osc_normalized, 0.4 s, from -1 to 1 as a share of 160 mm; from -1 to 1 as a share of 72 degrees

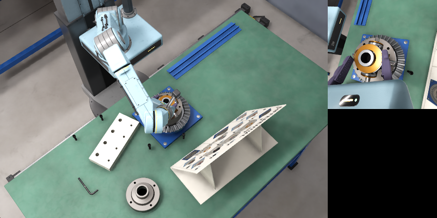R 596 -83 137, -27 75 -61, 94 35 0, 72. Base. Camera 1176 -578 1453, -39 30 -87, 66 75 -4

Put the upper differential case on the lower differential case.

[0.012, -0.047, 0.115, 0.000, 0.000, 0.000, -1.00, 0.000, 0.000, 0.000]
